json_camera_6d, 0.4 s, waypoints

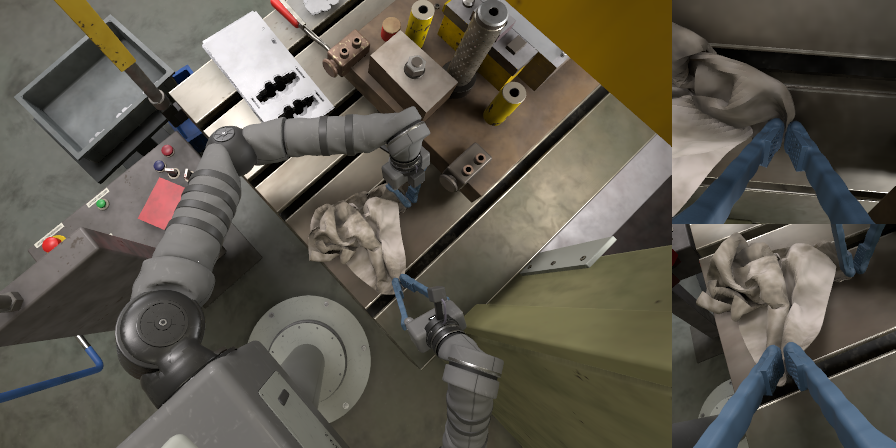R 140 128 836, -31 -43 85, 88 -47 9, 2. L 177 -62 959, 20 45 87, 80 -58 12, 2. Camera 947, 0 -19 -98
{"right": {"position": [0.140, 0.128, 0.836], "rotation": [-0.358, -0.774, -0.523, 0.880, -0.467, 0.089], "gripper": 0.002}, "left": {"position": [0.177, -0.062, 0.959], "rotation": [-0.560, -0.676, 0.479, 0.804, -0.582, 0.120], "gripper": 0.002}}

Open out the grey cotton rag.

{"right": {"position": [0.141, 0.128, 0.836], "rotation": [-0.358, -0.774, -0.522, 0.880, -0.467, 0.090], "gripper": 0.004}, "left": {"position": [0.179, -0.063, 0.965], "rotation": [-0.557, -0.679, 0.478, 0.805, -0.583, 0.109], "gripper": 0.004}}
